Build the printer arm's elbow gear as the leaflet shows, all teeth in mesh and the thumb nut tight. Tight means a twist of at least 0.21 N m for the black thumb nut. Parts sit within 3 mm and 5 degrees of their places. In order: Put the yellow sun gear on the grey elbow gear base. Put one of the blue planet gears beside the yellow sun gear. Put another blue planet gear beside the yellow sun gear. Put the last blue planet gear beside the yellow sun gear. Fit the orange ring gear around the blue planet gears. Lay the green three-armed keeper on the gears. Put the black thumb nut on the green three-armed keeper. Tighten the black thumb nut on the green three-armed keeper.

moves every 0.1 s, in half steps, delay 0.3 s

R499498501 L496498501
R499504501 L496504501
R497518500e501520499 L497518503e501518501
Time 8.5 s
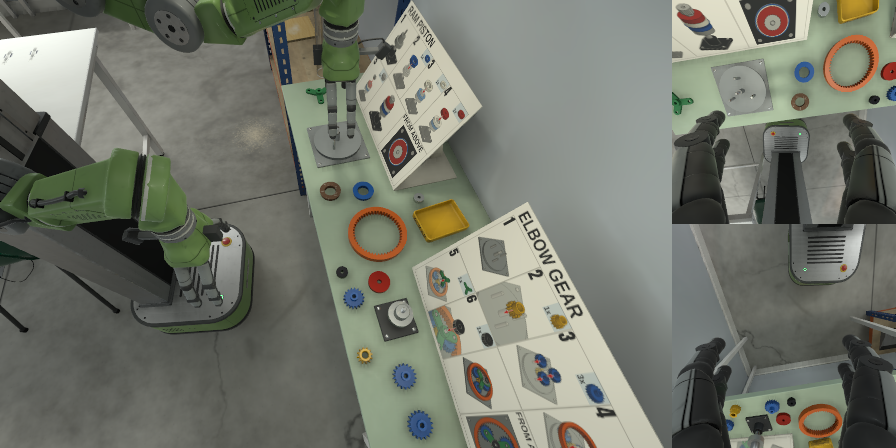C562 R445642307499600500493500600126t518426647i518574647m482574647r482426647e374605319 L507620387500600501506501400126t518574647i518426647m482426647r482574647e434582403

R497534500e501536499 L499534501e503534500
R499544501e501546499 L497544500e501544501
R499544501e503546500 L497544500e500544500
R499536501e503540500 L497536503e501540501
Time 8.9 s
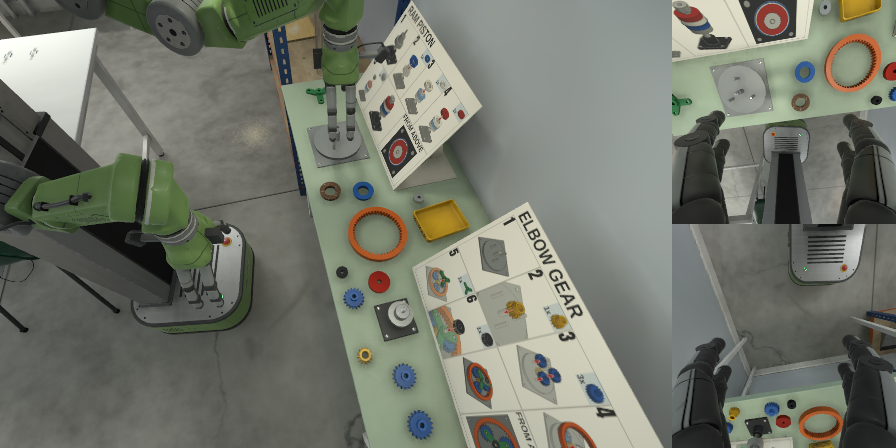C562 R445644307499600500493500600126t518426647i518574647m482574647r482426647e374607319 L507622387500600501506501400126t518574647i518426647m482426647r482574647e434584403

R499522501e503526500 L497522503e503526500
hold
R496500501
R496500501
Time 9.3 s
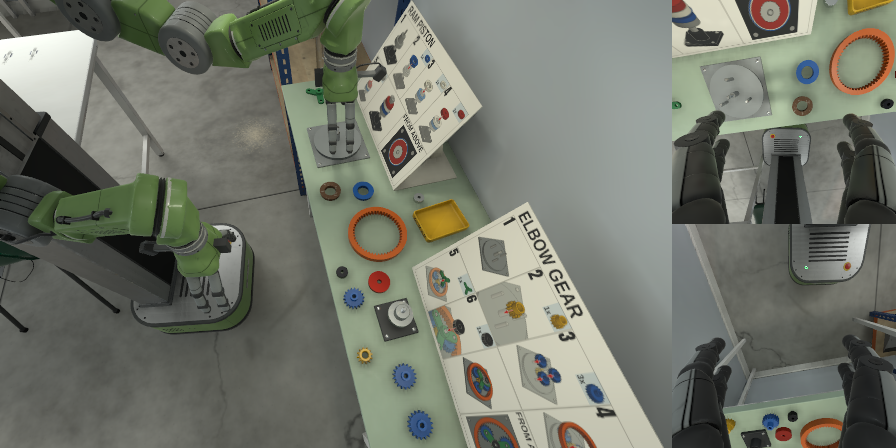C562 R445654307499600500493500600126t518426647i518574647m482574647r482426647e374616319 L507632387500600501506501400126t518574647i518426647m482426647r482574647e434593403

hold
hold
hold
Re504508499
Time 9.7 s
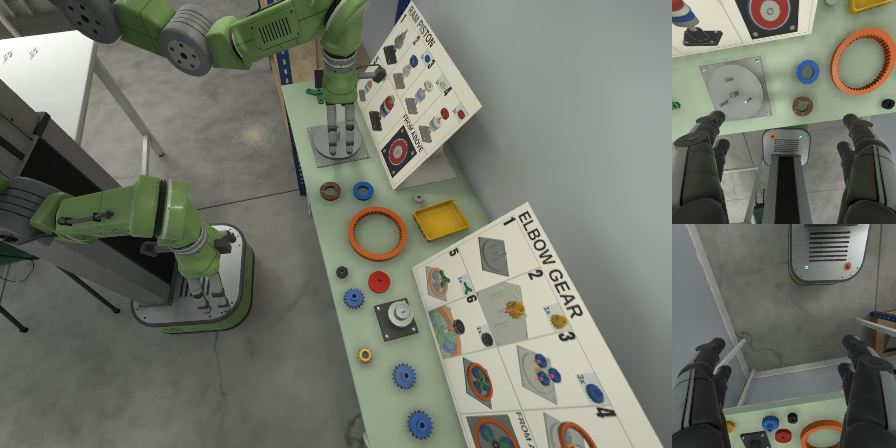C562 R445654307499600500493500600126t518426647i518574647m482574647r482426647e374617319 L507632387500600501506501400126t518574647i518426647m482426647r482574647e435594403

hold
hold
hold
hold
B502499501
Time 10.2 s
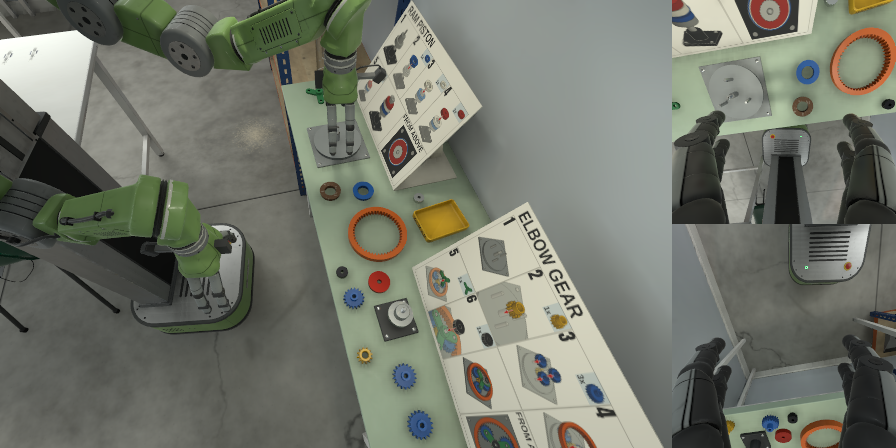C562 R445654307499600500493500600126t518426647i518574647m482574647r482426647e375618319 L507632387500600501506501400126t518574647i518426647m482426647r482574647e435595403

B509496507
B519491517
B530487526
B539483533
B545481538
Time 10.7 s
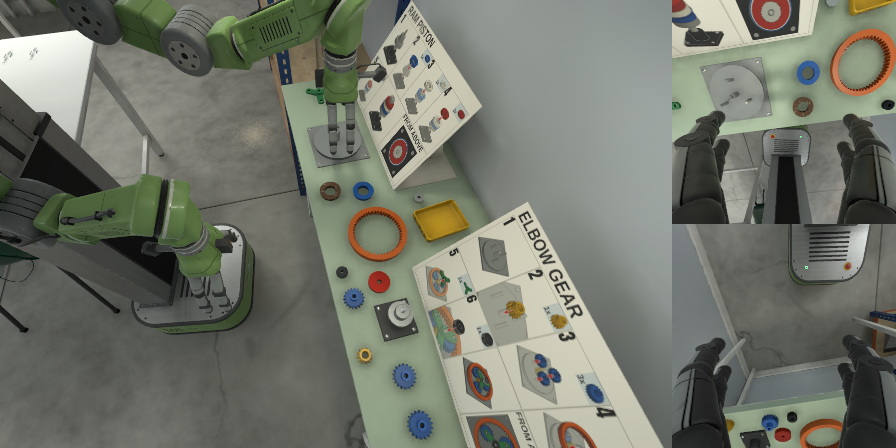C562 R446654307499600500493500600126t518426647i518574647m482574647r482426647e377618319 L507632387500600501506501400126t518574647i518426647m482426647r482574647e436595403

B548479541
B548480540
B544481537
B538484533
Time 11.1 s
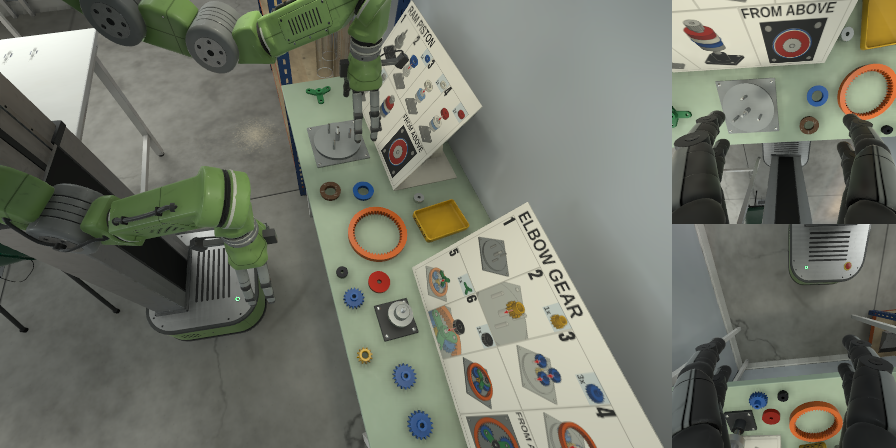C562 R469654311499600500483500599126t518426647i518574647m482574647r482426647e398618316 L522632398500600501516501401126t518574647i518426647m482426647r482574647e449595406

B529487526
B520491517
B509496508
L490494498
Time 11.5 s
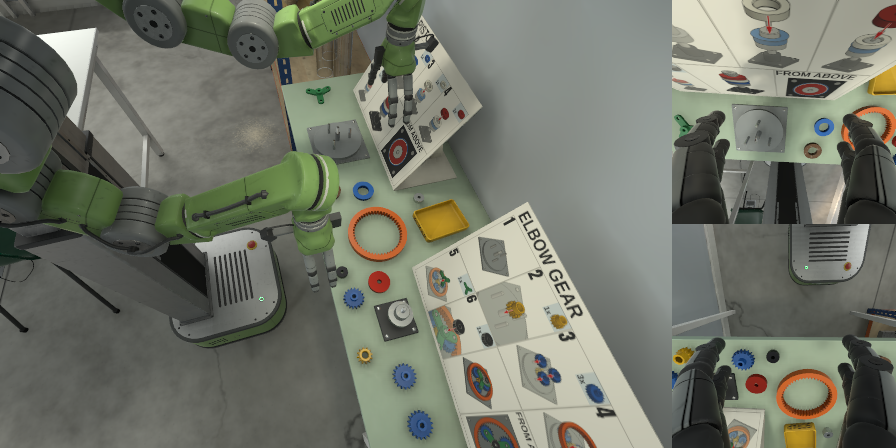C562 R495655319499600500472500596126t518426647i518574647m482574647r482426647e423618316 L539633411500600501527501404126t518574647i518426647m482426647r482574647e464595411

hold
hold
hold
hold
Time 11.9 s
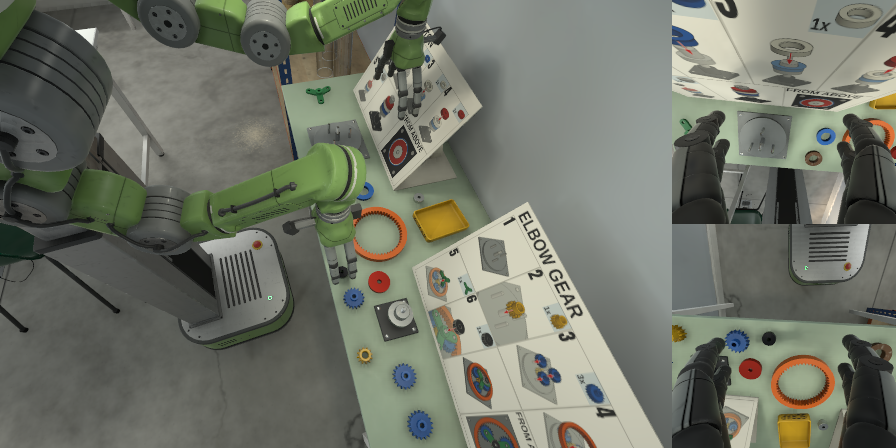C562 R502655322499600500468500595126t518426647i518574647m482574647r482426647e430618316 L543633415500600501531501405126t518574647i518426647m482426647r482574647e467595412

hold
hold
hold
hold
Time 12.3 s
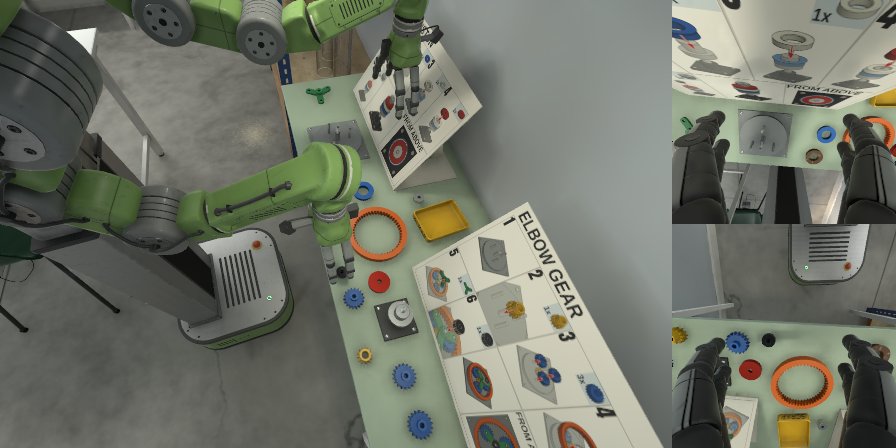C562 R501654322499600500469500595126t518426647i518574647m482574647r482426647e430618316 L541632415500600501530501405126t518574647i518426647m482426647r482574647e468595412

R510498468500484500500t500502500i500498500m500498500r500502500 L473512526500480500500
R528500431500466500500t500508500i500492500m500492500r500508500 L451528556500458500500
R538504407499456499500t500512500i500488500m500488500r500512500 L435542571499446499500
R541510396499450499500t500511500i500489500m500489500r500511500 L424548580500438500500
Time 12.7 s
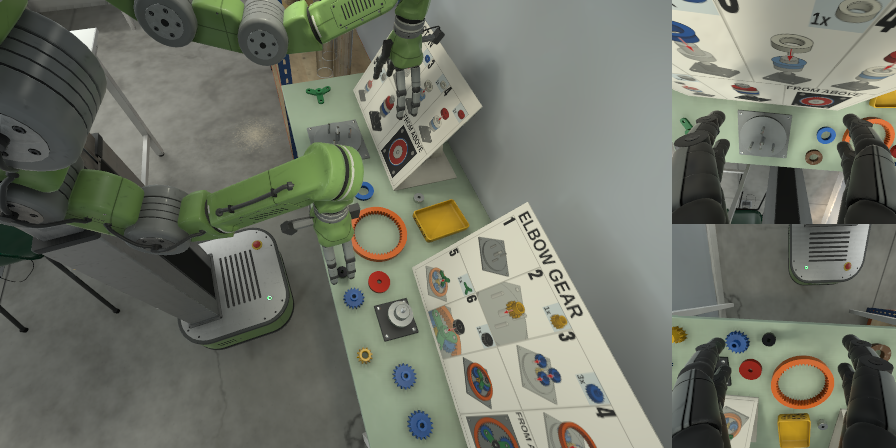C562 R502654322499600500469500595126t518426647i518574647m482574647r482426647e430618316 L542632415500600501530501405126t518574647i518426647m482426647r482574647e468595412

R544514390499448499500t500508500i500489500m500489500r500511500 L418552582501434501500
R544520387499448499500t500506500i500489500m500489500r500511500 L418552579500434500500
R540528392497450497500t500505500i500489500m500489500r500511500 L422552581499436501500
R534534403497454497500t500505500i500489500m500489500r500511500e540468469 L424552585500436503500
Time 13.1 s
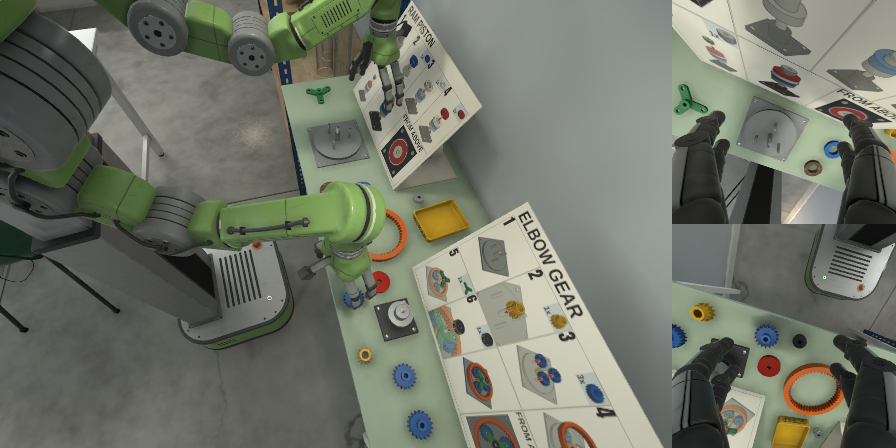C562 R509656303499600500441499581108t518438647i518562647m482562647r482438647e438616314 L529641429501600500564500423126t518574647i518426647m482426647r482574647e456607419

R525538425497464497500t500507500i500489500m500489500r500511500e529476475 L425550587500434503500
R518534452499476496500t500508500i500489500m500489500r500511500 L422546584501434501500
R507522476497488497500t500509500i500489500m500489500r500511500 L427544577501440501500
Rt500509500i500488500m500488500r500512500 L434542570500446500500
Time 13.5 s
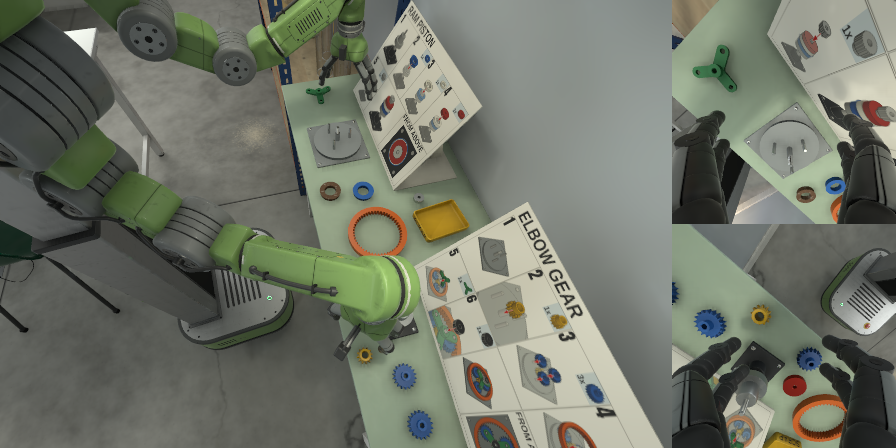C562 R518662279499600500415499553088t518445647i518549647m482549647r482451647e449612307 L512652448501600500593500463126t518574647i518426647m482426647r482574647e442618425

Rt500509500i500488500m500488500r500512500 L448546553500458500500
Rt500508500i500489500m500489500r500511500 L464544535501470501500
Rt500511500i500494500m500494500r500506500 L481526518501484501500
Rt500512499i500496499m500496499r500504499 L494508506
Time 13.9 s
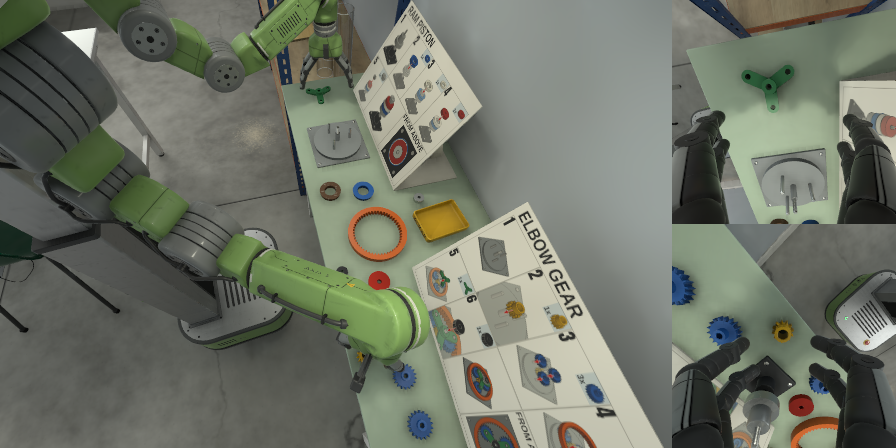C562 R521667272500600500410500544068t518454647i518538647m482538647r482462647e452613305 L498661463500600500600500504126t518574647i518426647m482426647r482574647e432627429

Rt500503499i500494498m500494498r500506498
Rt500510497i500482494m500482494r500518494
Rt500504500i500501500m500501500r500499500
Rt500507499i500495499m500495499r500505499
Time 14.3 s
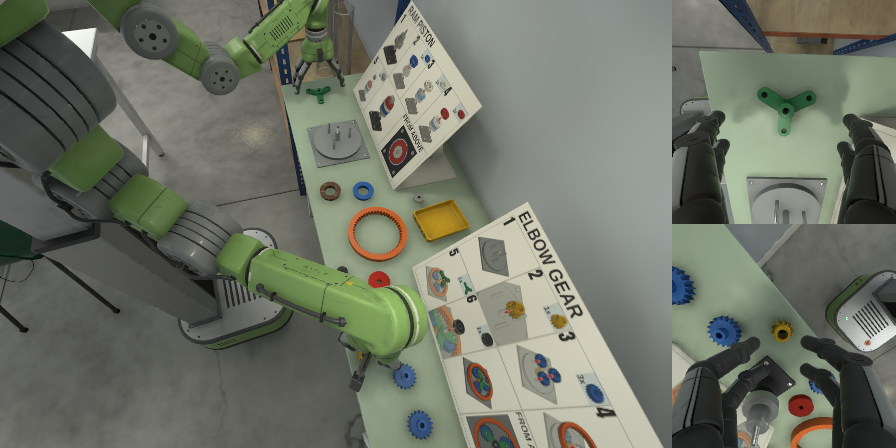C562 R521667273500600499410501544042t518468647i518526647m482526647r482474647e452613305 L492669470500600500597500523126t518574647i518426647m482426647r482574647e429629430

Rt500500502i500509503m500509503r500491503 L497498500
R497496500t500499501i500506502m500506502 L496498501
hold
R497498500 L497498500
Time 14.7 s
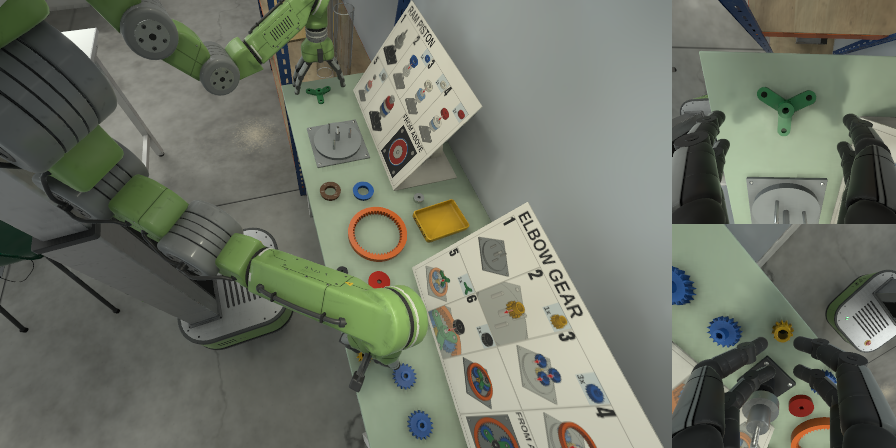C562 R521667273500600499410501544028t518475646i518520645m482520645r482480645e452613305 L492669470500600500597500523126t518574647i518426647m482426647r482574647e429629430

hold
Rr500499500 L499498499
R499510501500496500500
R497530503500488500500
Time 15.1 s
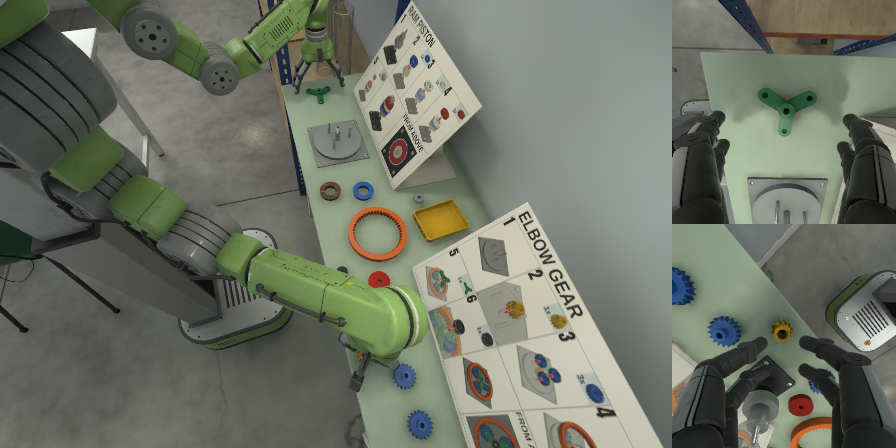C562 R521667273500600499410501544035t518475647i518525647m482525647r482475647e452613305 L491668470500600500597500523126t518574647i518426647m482426647r482574647e428629430

R499540504500486500500
R500538503
R499526501
hold
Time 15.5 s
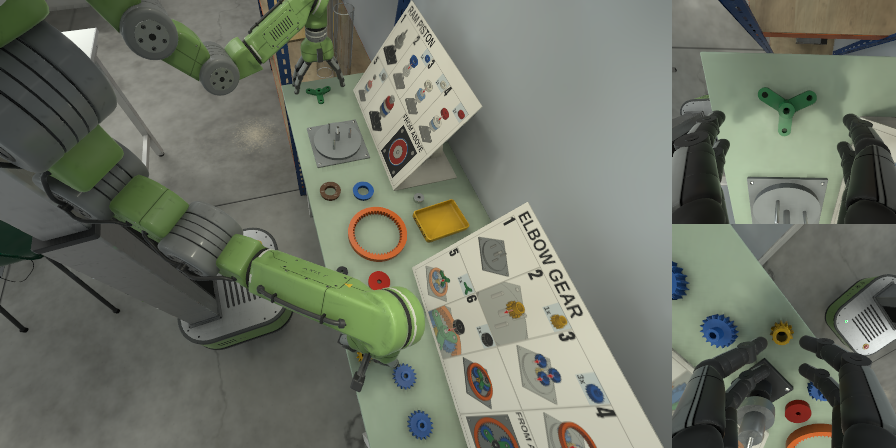C562 R521670273500600499408500540035t518474647i518525647m482525647r482475647e451614305 L491668470500600500597500523126t518574647i518426647m482426647r482574647e428629430

R497500500
hold
hold
R500502500t500506500i500495500m500495500r500506500
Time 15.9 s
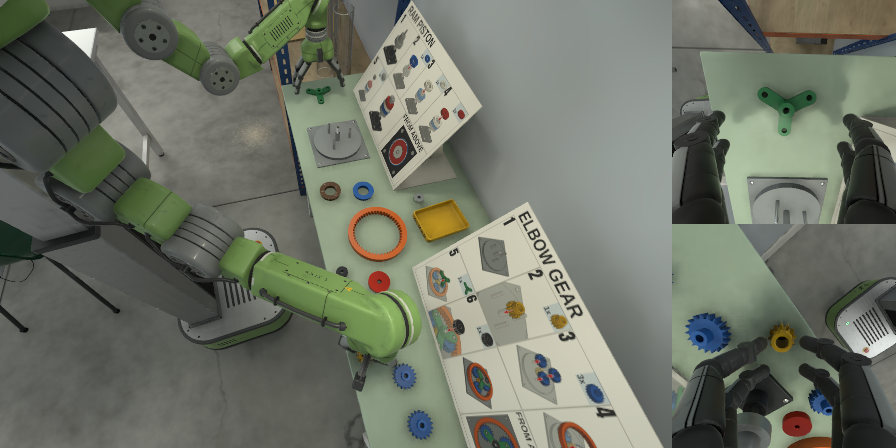C562 R521676273500600499407500537035t518474647i518525647m482525647r482475647e451616305 L491668470500600500597500523126t518574647i518426647m482426647r482574647e428629430

R501504499t500511500r500510500
Rt500505500i500494500m500494500r500505500
Rt500505500i500494500m500494500r500505500
Ri500494500m500494500r500503500
R496498501t500505499i500494498m500494498r500506498
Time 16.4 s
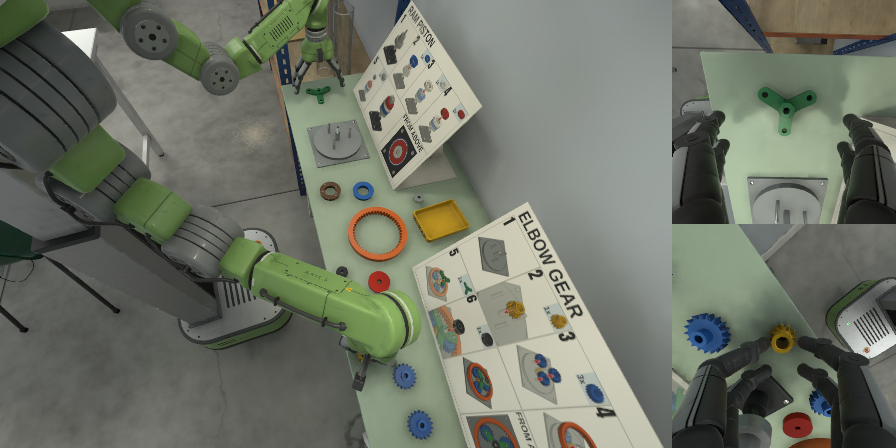C562 R521677273500600499407500537027t518480647i518522647m482522647r482479647e451616305 L491668470500600500597500523126t518574647i518426647m482426647r482574647e428629430

Rt500511495i500486494m500487494r500514494
R500498500t500515494i500480491m500483492r500519492
R500496500t500512495i500483493m500489495r500512495
R497488500i500482493m500495498r500506498
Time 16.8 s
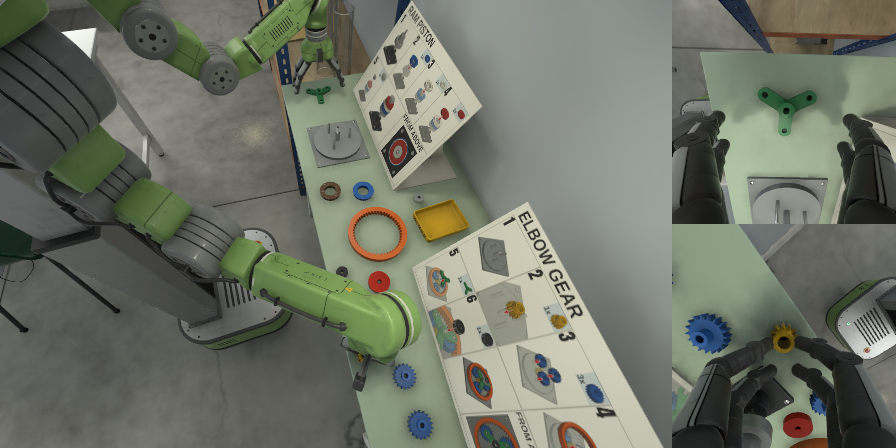C562 R521677273500600499407500537020t518483647i518518647m482516647r482484646e451616305 L491668470500600500597500523126t518574647i518426647m482426647r482574647e428629430

R497460500t500510497i500483494m500496499r500504499
R499432501t500509497i500485494m500497499r500503499
R496418507m500498499r500502499
R493414515501498501500t500507497i500487495m500499500r500501500
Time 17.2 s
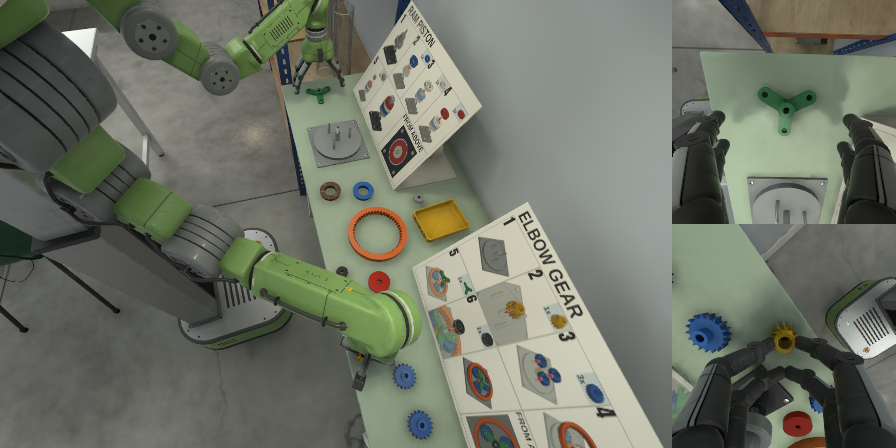C562 R521676273500600499407500537018t518485646i518519647m482507642r482495642e451616305 L491668470500600500597500523126t518574647i518426647m482426647r482574647e429629430

R490420538t500506498i500489496m500501501r500499501
R491434565t500505498i500490496m500502501r500498501
R493462590i500491497m500502501
R493490607t500504499m500502501r500498501
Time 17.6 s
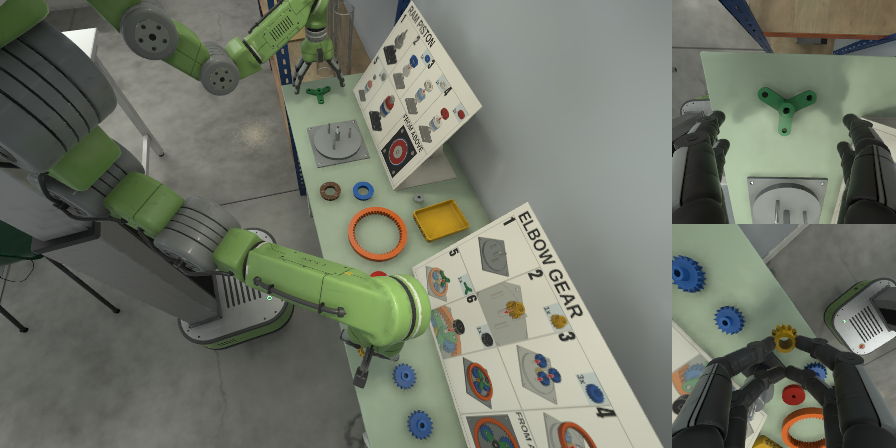C562 R521659275501600499407501537018t518485646i518519647m482507643r482494643e451610306 L491668470500600500597500523126t518574647i518426647m482426647r482574647e428629430

R491504617i500492497m500502501r500498501
R488506620
R487506621m500502500r500498500
R488504623503498500500i500493497r500498500
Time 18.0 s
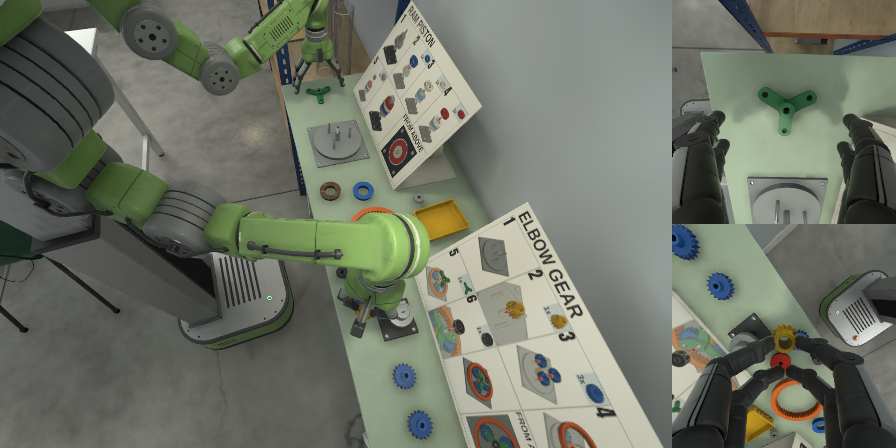C562 R519650293500600499407501536019t518485646i518519647m482510644r482492644e447607311 L491668470500600500597500523126t518574647i518426647m482426647r482574647e429629430

R488502626t500504499i500494498m500502500
R487500627i500492497m500501500
R483502626t500506498i500490496m500498499r500502499
R481506621i500489496m500497499r500503499
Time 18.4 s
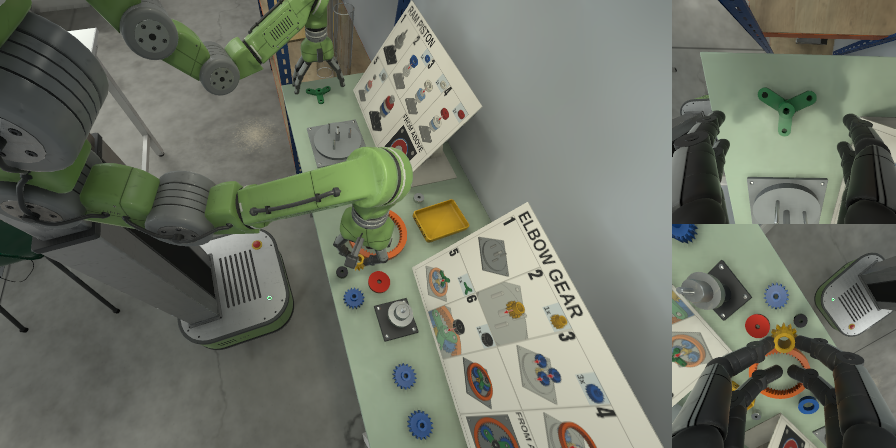C562 R517651320500600499407501536019t518484647i518519647m482511645r482490644e444609317 L491668470500600500597500523126t518574647i518426647m482426647r482574647e429629430

R483508620503498500500t500507497m500496499r500504499
R483508620e522502537
R483506620i500489497m500499500r500501500
R484504621t500506498i500490497
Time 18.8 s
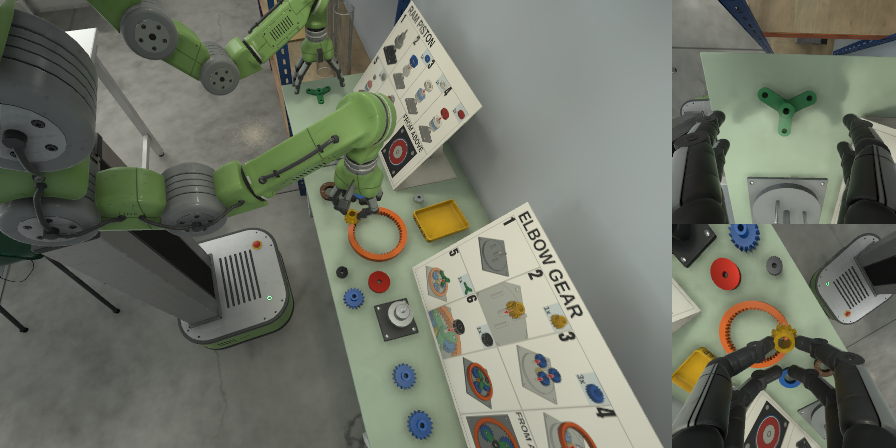C562 R514652347500600499407501536019t518484647i518519647m482511644r482491644e446611322 L491668470500600500597500523126t518574647i518426647m482426647r482574647e429629430

R487504624
R485504626m500501501
R484508624503498500500t500505499i500491497r500499501
R483512620m500501501r500498501
